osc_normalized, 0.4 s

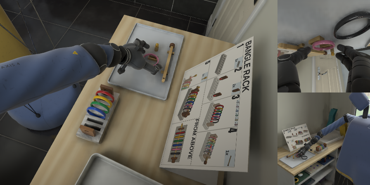R 790 70 40, 37 69 -62, -83 55 13, 82, tips 0 -53 177, 15 51 178, -15 51 178. Base. Camera 900 -469 678, -13 48 -86, 93 36 6

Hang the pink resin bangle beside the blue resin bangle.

[-0.002, -0.003, -0.011, 0.000, 0.000, 0.000, -0.08, 0.000, 0.000, 0.000, 0.000, 0.000, 0.000, 0.000, 0.000, 0.000, 0.000, 0.000, 0.000]
